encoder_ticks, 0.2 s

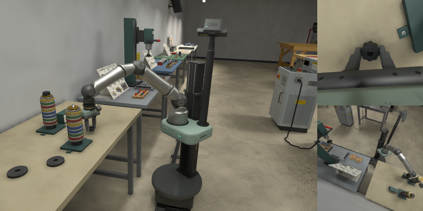R joints 31 46 33 72 -25 69 79, 653 -134 36, 0 0 -100, 97 25 0, 38. Torso joints 371. Base. Camera 1170 996 601, -65 -69 -33, -74 67 3
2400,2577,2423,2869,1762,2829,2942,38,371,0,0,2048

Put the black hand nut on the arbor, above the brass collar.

2401,2578,2424,2870,1761,2827,2942,0,397,0,0,2048
